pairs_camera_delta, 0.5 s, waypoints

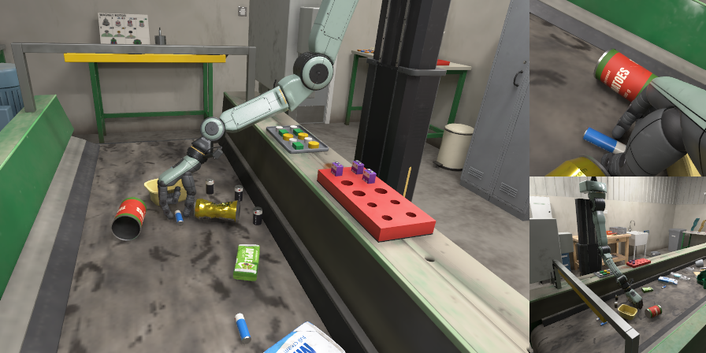R -254 104 1124, 3 98 19, -94 10 -32, 14, tips 20 33 149, 21 79 150, 8 53 90, -14 49 80. Base. Camera 590, 5 -91 -41

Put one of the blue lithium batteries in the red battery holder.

position x=+0 y=+1 z=+0 rotation rx=+0.0 ry=-0.1 rz=+0.1 grip=-14 thumb thumb_x=+0 thumb_y=+11 thumb_z=-1 index index_x=+1 index_y=-12 index_z=+0 middle middle_x=+0 middle_y=+0 middle_z=+0 ring ring_x=+0 ring_y=+0 ring_z=-1 | base forward=+0 left=+0 turn_left=+0.0
